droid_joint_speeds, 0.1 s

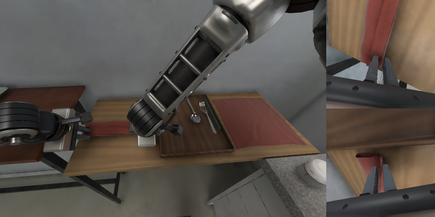R joints 124 -5 -129 118 -110 47 40, 376 35 30, 45 12 -88, -89 1 -45, 12. L joints 100 73 -115 138 -125 65 -17, 381 243 33, 45 -5 -89, -89 1 -45, 12. Torso joints 430. Base. Head -5 45. Camera 121 -7 396, 71 -6 -71, -9 -100 0

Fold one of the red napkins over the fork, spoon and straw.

[-0.01, 0.20, 0.05, -0.16, 0.66, -0.18, -0.72, 0.79, 0.13, -0.18, 0.11, -0.27, 0.69, 0.18, -0.30, 0.79, 0.000, 0.000, 0.000, 0.00, 0.00, 0.00]
